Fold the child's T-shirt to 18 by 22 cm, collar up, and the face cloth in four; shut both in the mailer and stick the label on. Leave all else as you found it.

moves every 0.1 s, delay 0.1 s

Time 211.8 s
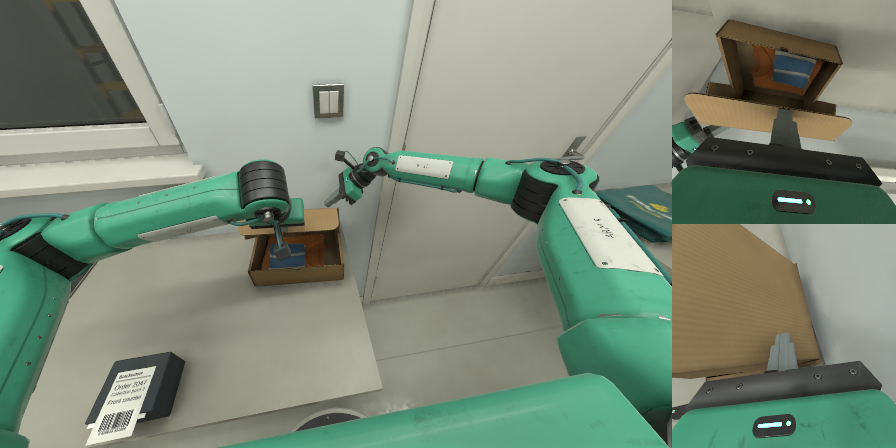C542 R489612401430571504495490599000e597556338 L464596355493587549401498489000e380566312

L500516493
L500515494
L500515494
L500515494
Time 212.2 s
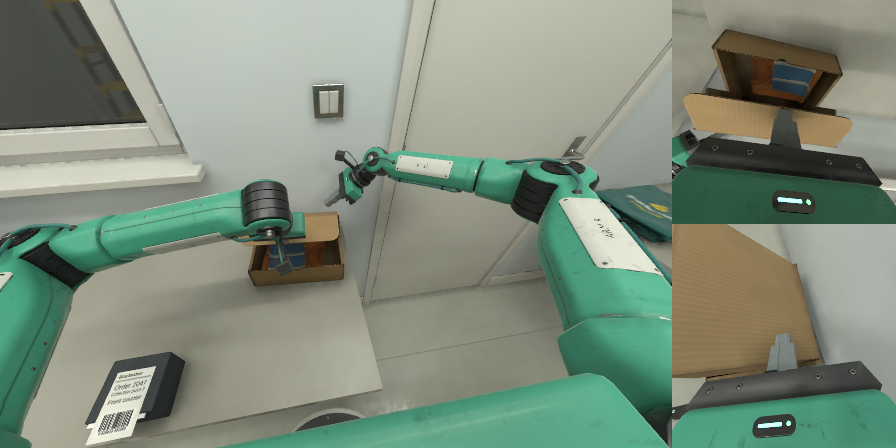C542 R489612401430571504495490599000e597556338 L465603353493587549401498489000e379570311

L500516494
L500515495
L500514495
L500512496
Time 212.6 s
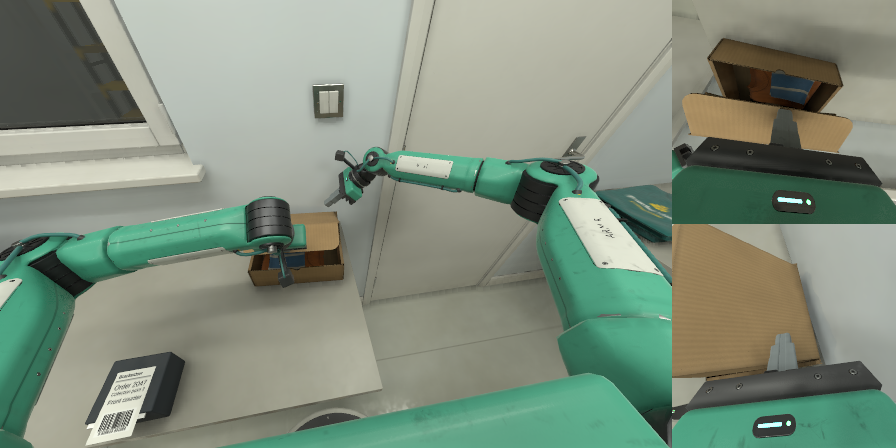C542 R489612402430571504495490599000e597556338 L465610351493587549401498489000e378574310

L501510498
L501508500500499499500
L503506504
L505504508
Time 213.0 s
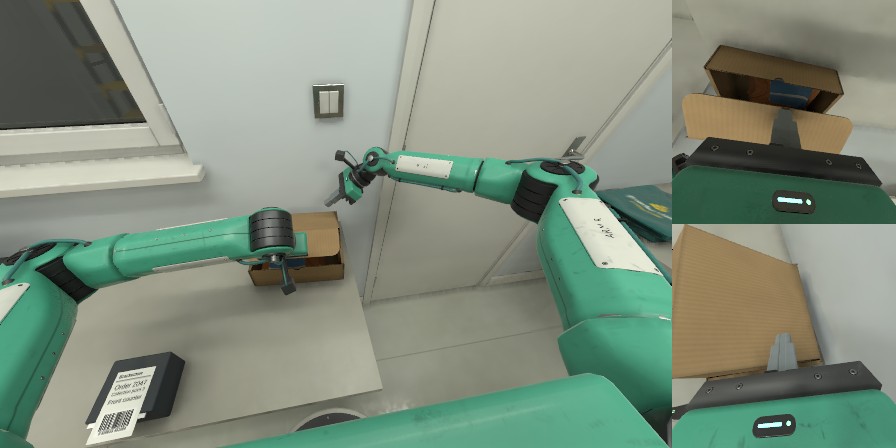C542 R489612402430571504495490599000e597556338 L465614350493587549401499488000e379577309

L506503509500499500500
L506503509500498499500
L505503509
L504503509
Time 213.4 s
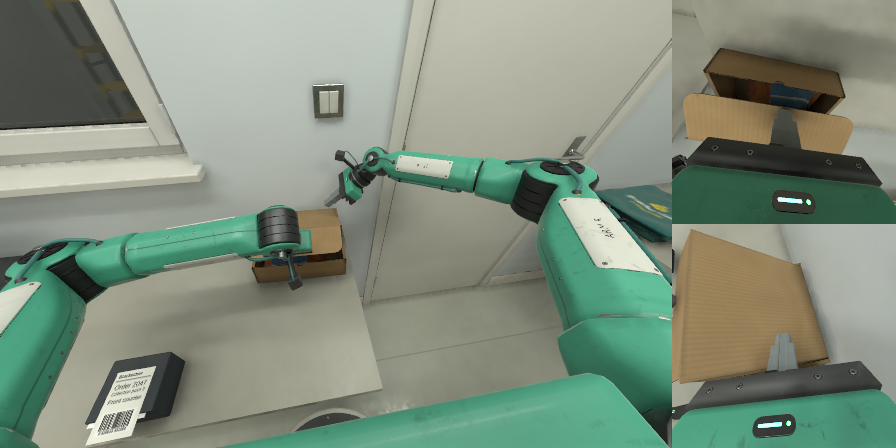C542 R489612402430571504495490599000e597556338 L467616354493587549401499486000e381578311

L502504506
L500505504
L499506503
L499506504
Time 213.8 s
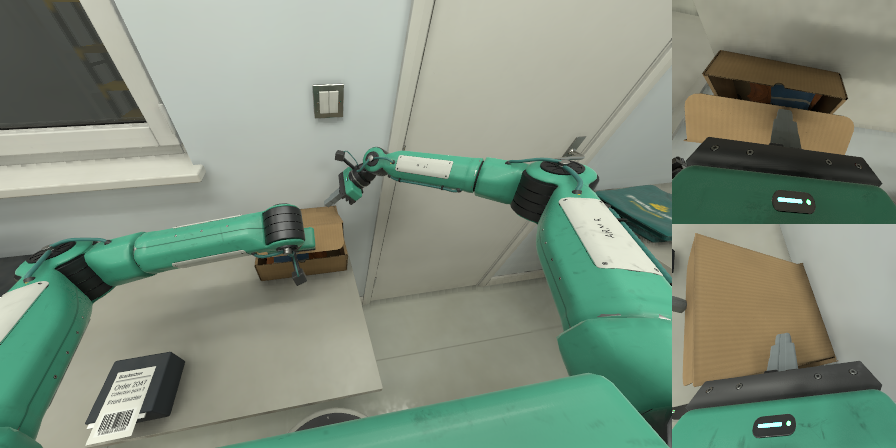C542 R489612402430571504495490599000e597556338 L469618357493587549401500486000e383579311

L499505504
L499504504500499500500
L499504503
L499503503
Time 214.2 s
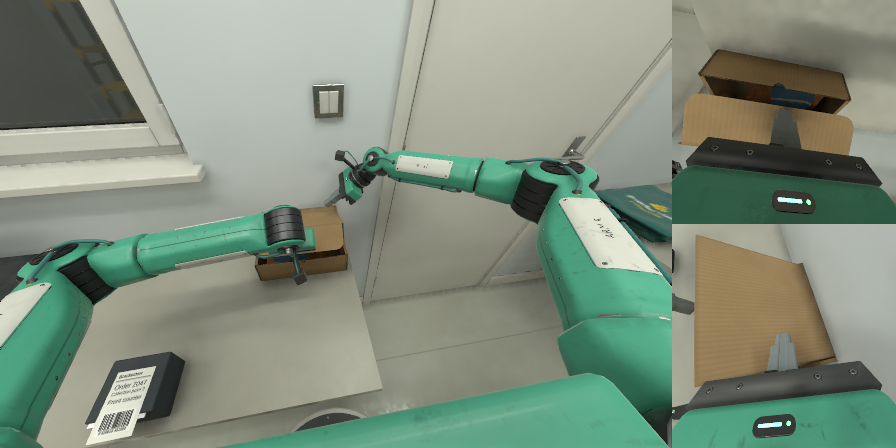C542 R489612402430571504495490599000e597556338 L468620359493587549401500486000e383580311

L499502502
hold
hold
hold
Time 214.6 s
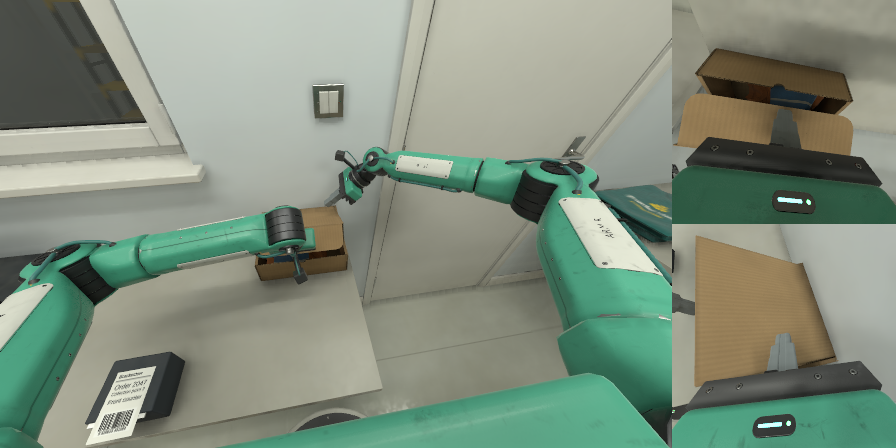C542 R489612402430571504495490599000e597556338 L468621360493587549401500485000e383581311

R500497495 L499500501
R500495492 L499501502
R500494490 L499501502
R500495489e502494499 L499501502
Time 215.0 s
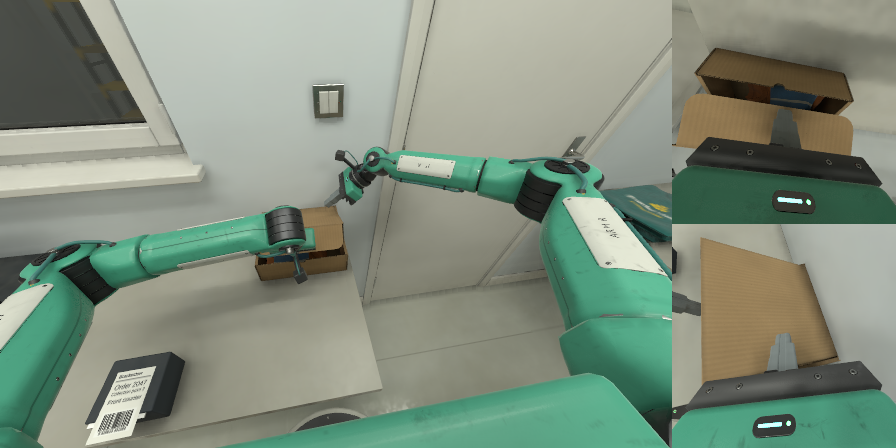C542 R489611400430571504495490599000e598555337 L468622361493587549401500485000e383581311

R501496488 L499501503
R501496487 L499502504
R501497486499500500500 L499502504
R501498487 L498502504
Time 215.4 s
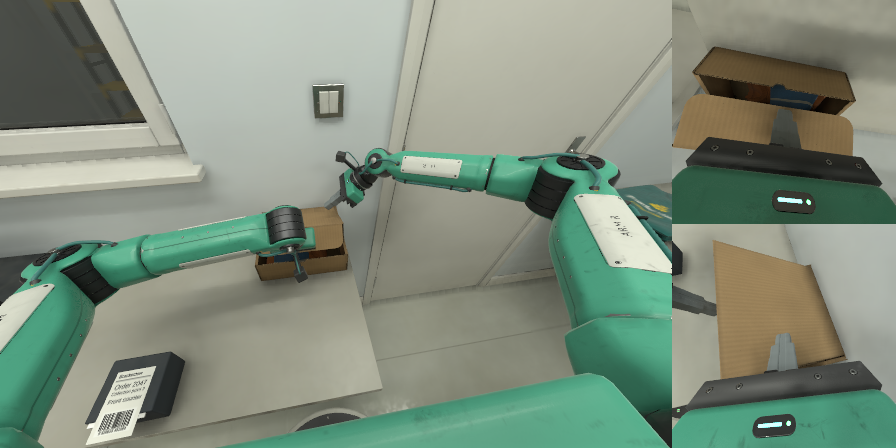C542 R489610395430571504495490599000e600553336 L468622362493587549401500485000e383581311

R501500487 L498501504
R501501488 L498501503
R501503489 L498501503
R501504490 L498501503
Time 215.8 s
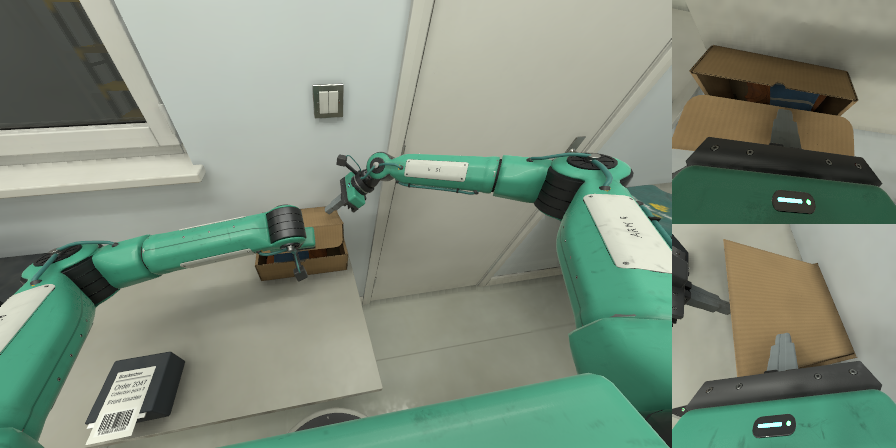C542 R490610390430571503495491599000e603552334 L468623363493587549401500486000e383581311

R501505491 L498501503
R500504493 L499501503
R500502496
hold
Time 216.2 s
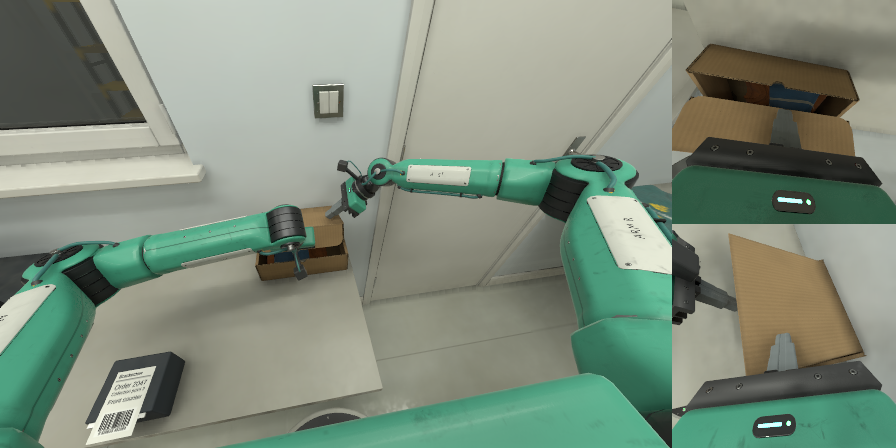C542 R490612387430571503495491599000e605552334 L468624364493587549401500485000e383582311

R500500498
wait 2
R500501497 L500500500
R500503497 L500502500
R501504496 L500504499
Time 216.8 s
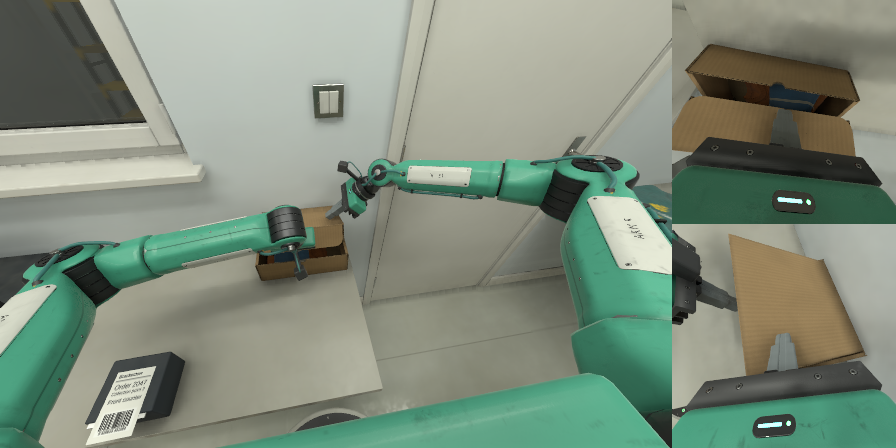C542 R490612386430571503495490599000e605552333 L468624364493587549401500485000e383582311

R501504496501500499500 L500504499
R500505496 L500504499e498500499
R500504496 L500505500501500500500e498500499
R500504496 L500505500
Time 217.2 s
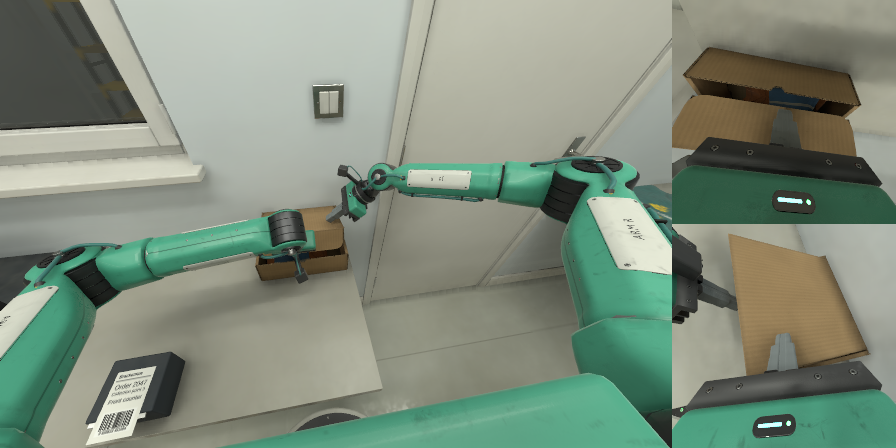C542 R491615385430572504495490599000e606553333 L468627364493587549401500485000e383583311

R500504496 L500505499
R500503497 L500504499
R500503497 L500504499
R500504496 L500504500
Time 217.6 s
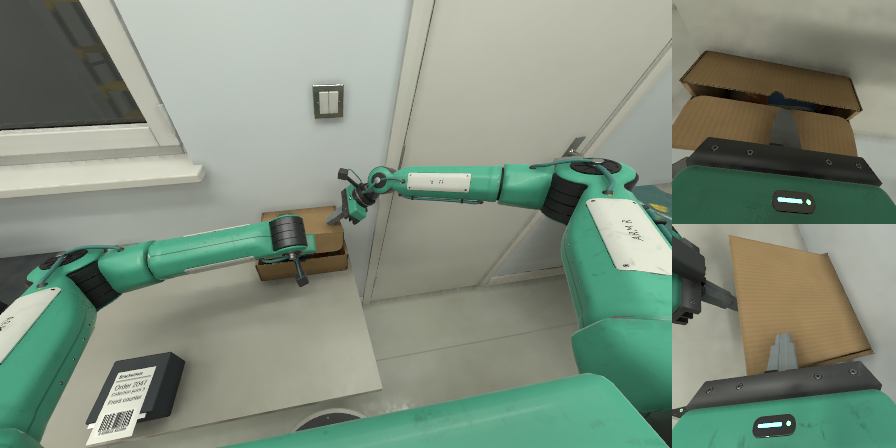C542 R491617384430572504495490599000e606553333 L468629363492587549401500485000e383584310

R500504496 L500505500
R500504496 L500504499
R500504497 L500504499
R500504497 L500504499
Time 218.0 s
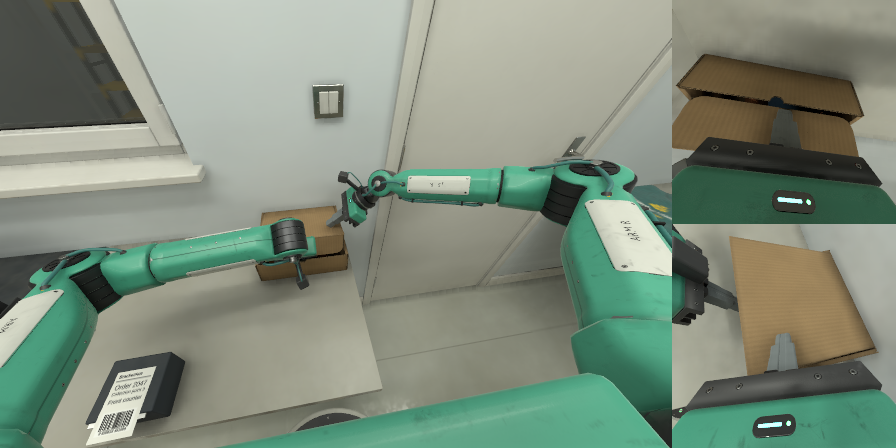C542 R491619383430572504495490599000e606554333 L468632363493587549401500485000e383585310

R500504497 L499505499
R500504497 L499505499
R500504497 L500505499
R500503497 L500504499
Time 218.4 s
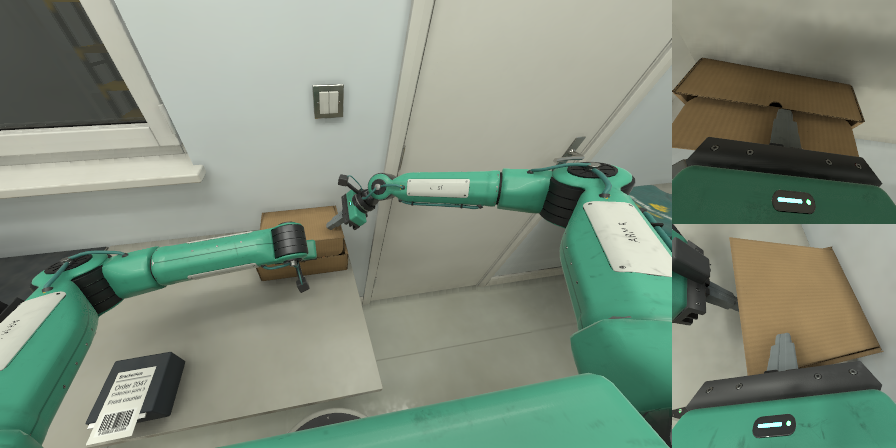C542 R491621383430572504495490599000e606555333 L468634363492587549401500485000e383586309

R500502497 L500502499
hold
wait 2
R500501498 L500498500
R500503498 L501497497
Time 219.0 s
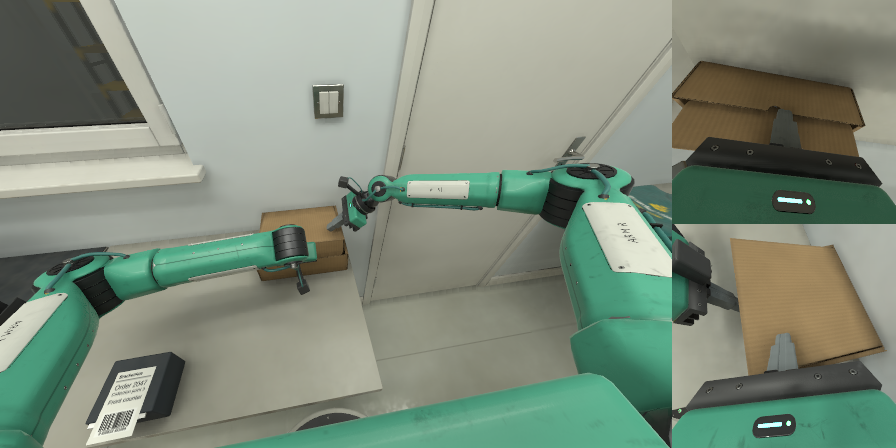C542 R491622382430572504495490599000e606556333 L468636362492587549401500485000e383587309

R500504497 L501497495
R500504497 L501497495
R500505497 L501497494
R500505498 L501496494
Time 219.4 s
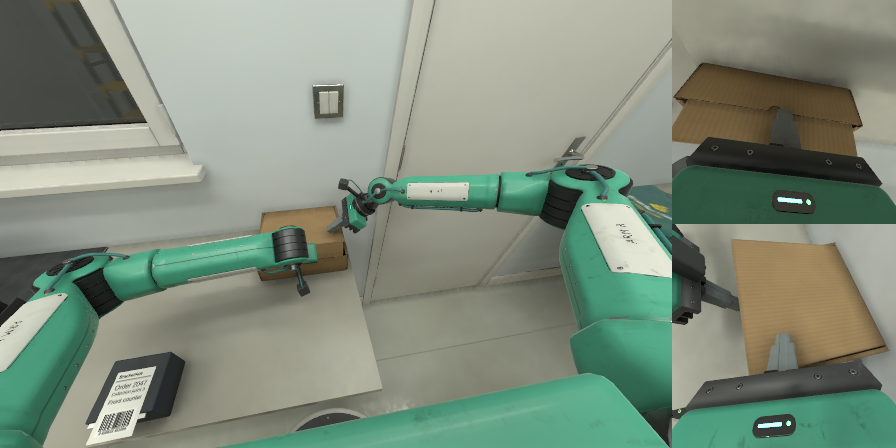C542 R491623382430572504495490599000e607556333 L468635361492587549401500485000e383587309

R500505498499500501500 L500497494
R500505498 L500497494
R500505498500500500500 L500498494
R500505498 L500497494
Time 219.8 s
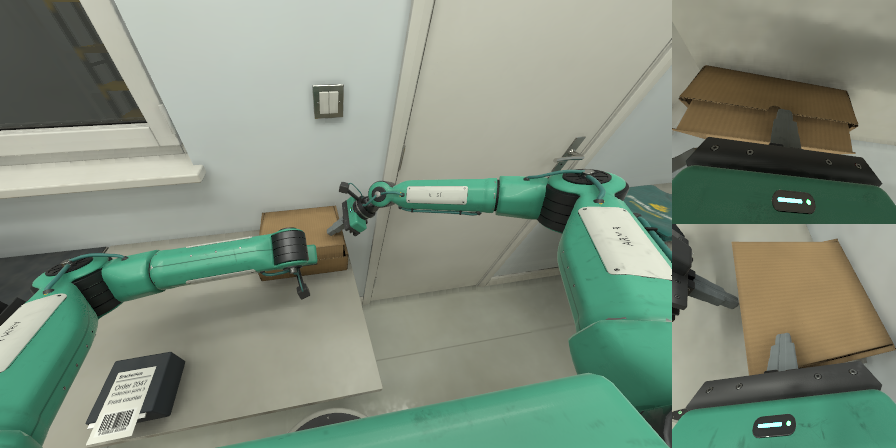C542 R491625381430571503495491599000e607559333 L468634359492587549401500485000e383587309

R500506497 L499498494
R500506497e496501502 L499498494
R500505498 L500497494
R500504498 L500497494
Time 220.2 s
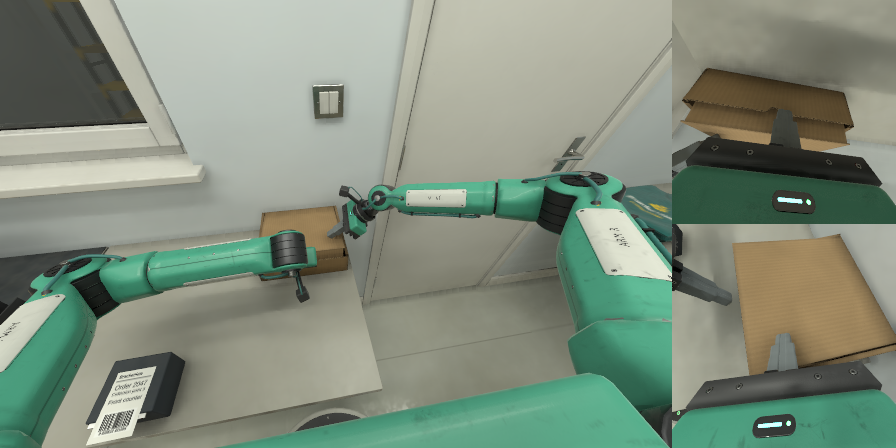C542 R491629381430571503495490599000e606559333 L468634356493587549401500485000e383588308

R500506498 L499498494
R499505498 L498498494
R499505499 L499498494
R500504499 L499497494
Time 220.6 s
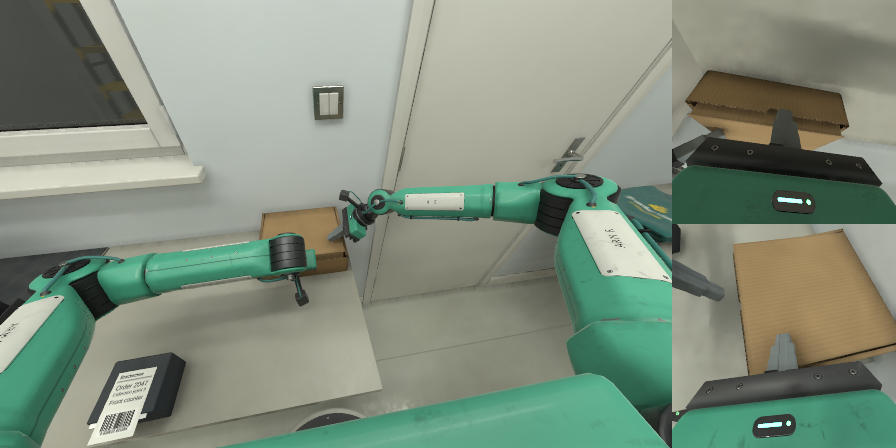C542 R491631380430571503495491599000e606561333 L468634354492587549401500485000e382588308

R500505498 L499497494
R500506498 L498497494
R500506498 L498498494
R499505499 L499498494
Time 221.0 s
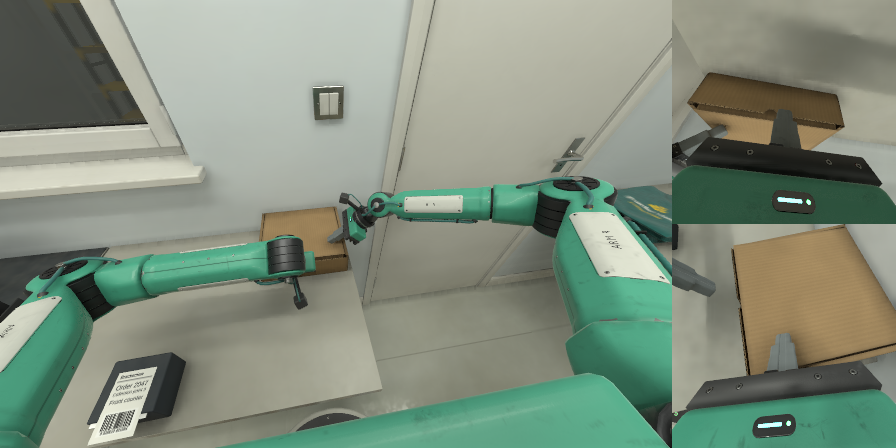C542 R491634380430571504495490599000e606562333 L468633352493587549401500485000e381588307

R499504499 L499497494
R500504499 L498497494
R500504499 L498498496
hold
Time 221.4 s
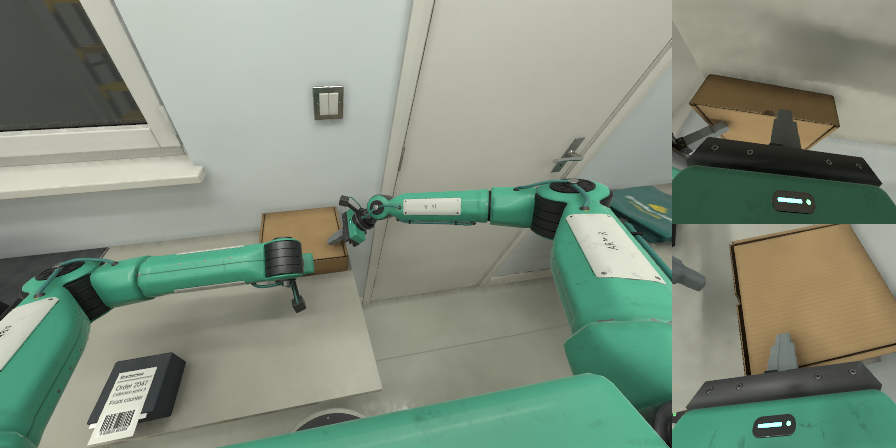C542 R491636380430571504495490599000e606564333 L467632350493587549401500485000e380588307

hold
hold
R500500499 L497499497501500496500
R500499499 L494498496501500493500
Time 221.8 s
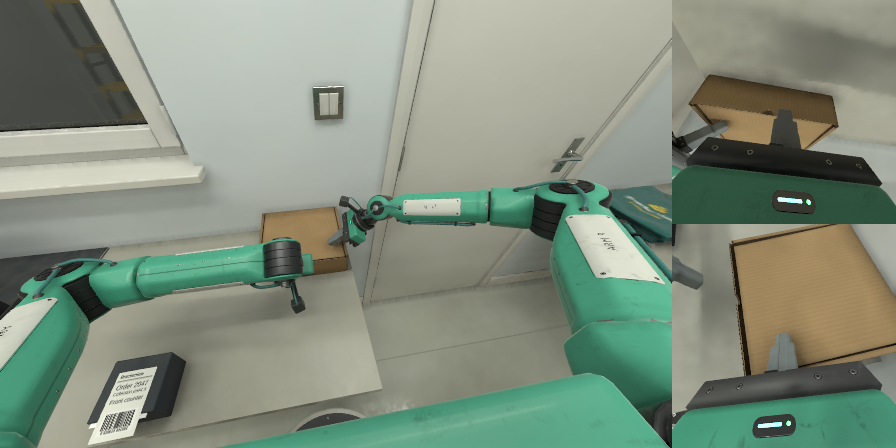C542 R491636380429571504495490599000e606564333 L467632349493587549401500485000e380588307

R500497499 L491498495501499492500
R500496499 L491497494501499491500
R500494499 L491496493501499490500
R500494499 L490497492501499490500
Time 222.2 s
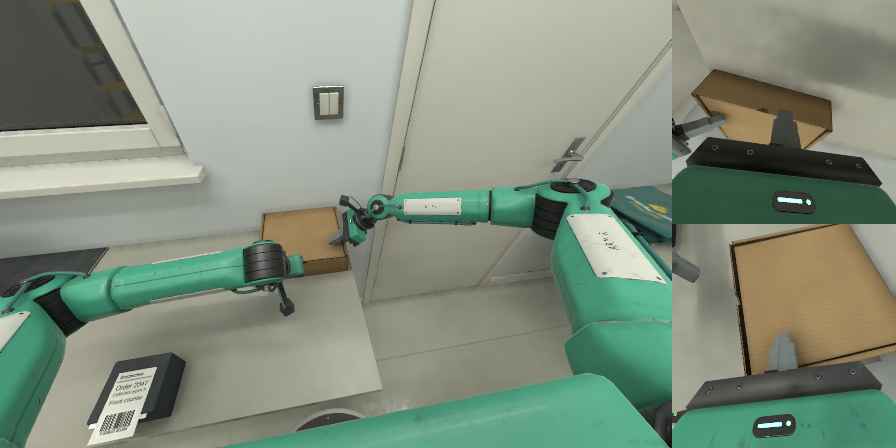C542 R492635380430571503495491599000e606563333 L463631347504586551402513484000e373589300

R500494499 L489497492502498489500
R500494499 L489497491502498489500
R500494499 L488496491502499488500e476499473
R500494499 L488496490502499487500e474497470
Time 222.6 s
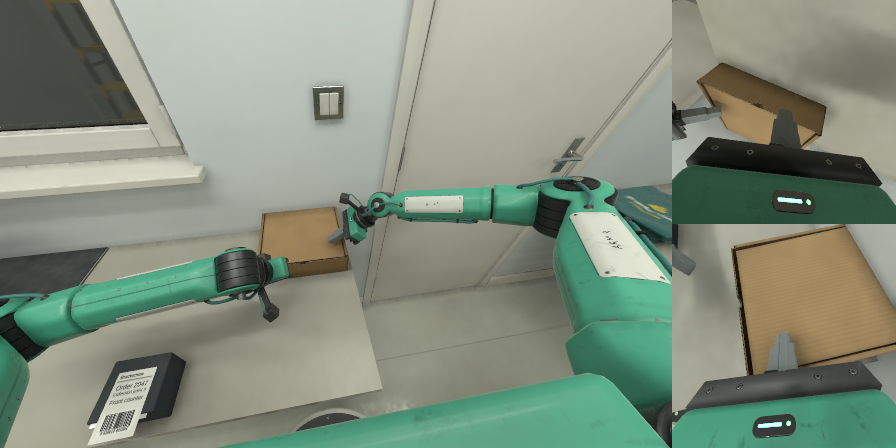C542 R492633380430571504495490599000e606562333 L459630344516583553406529483000e363590290

R500495500500500499500 L486495489501498487500
R500494501 L486495488501498487533
R500494503 L485496486502499486500
R500494506 L485495486502499485500
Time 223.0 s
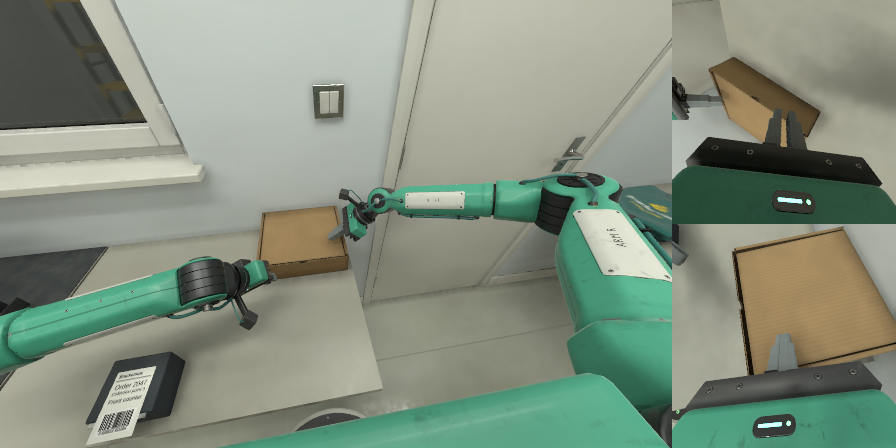C542 R492630381430572503495491599000e606560333 L453627340531578555414548481019e352588276

R500494508 L484494486502498485500
R500494509 L483494485502498485500
R500494511e494499503 L482493483502498485500
R500494512 L481492482502498484500
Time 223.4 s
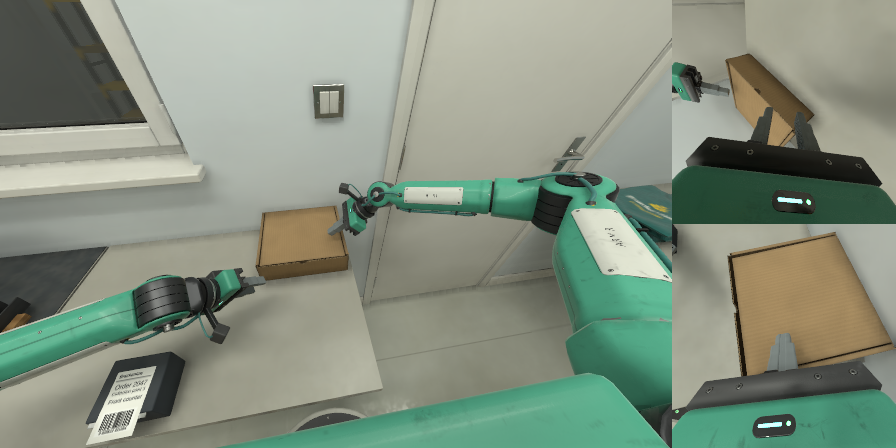C542 R492628385430572503495491599000e605560333 L445625334546567558427566481033e342584256

R500494512 L480492481503498484500
R500495512 L478491480503498484500
R500495511 L478491478502498484500
R500496510 L478491476502498483500
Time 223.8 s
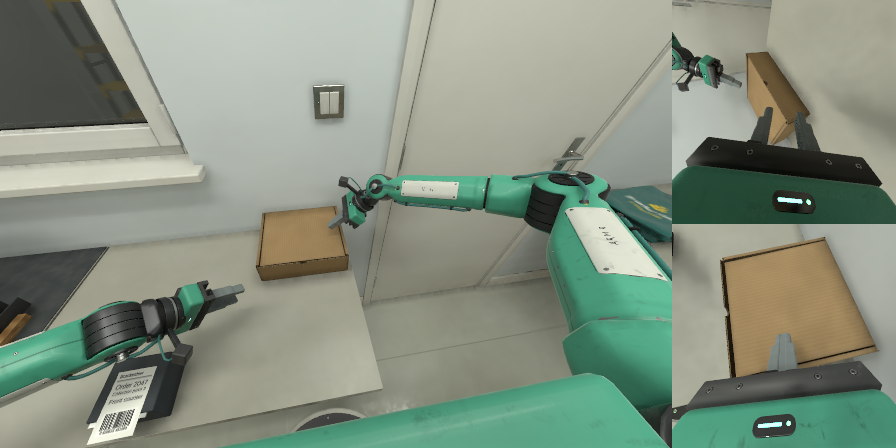C542 R492626391430572503495491599000e603560335 L436622326558553562446582481033e336573235

R501497509 L478491475502498483500
R501497507 L479492474502498483500
R501498504 L480493474503498483500
L482494473503498484500
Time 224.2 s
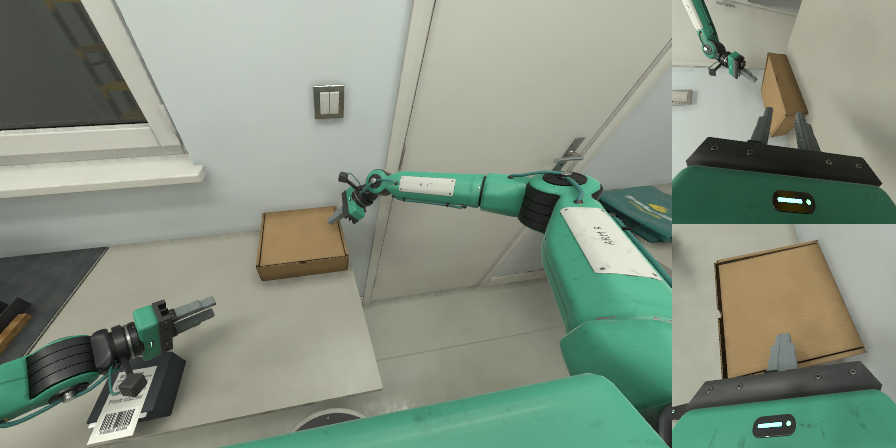C542 R492625395430572503495491599000e601561336 L425618315567535565469593482033e334558219

L482496472503496488500
R501499499 L481497472503494492500
L481498471504493496500
L482499470504492497500
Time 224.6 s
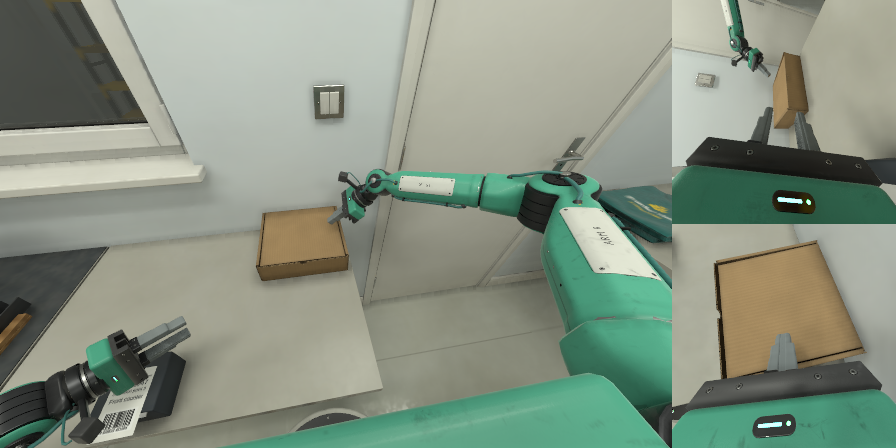C542 R492625395430572503495491599000e601561336 L416617303567521571485598485033e336546210

L482499469503492497500
L483500469503492498500
L484500468503492498500
L484500468503492497500
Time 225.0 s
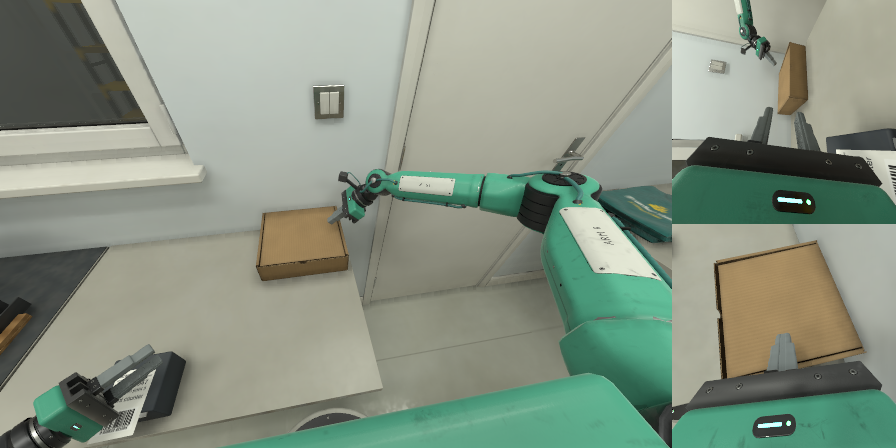C542 R492625395430572503495491599000e601561336 L408617290558515580490599488033e339536204

L485500469504492498500
L487501470504492498500
L488502472503493498500
L489502473503493498500
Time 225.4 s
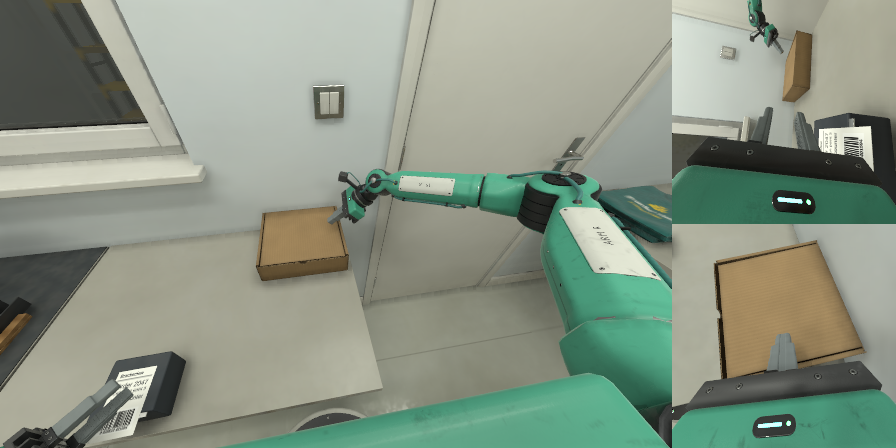C542 R492625395430572503495491599000e601561336 L401617277549509587495600492033e340531203

L490504473503491498500
L490507473503490499500
L491512473503490499500
L492515475503490499500
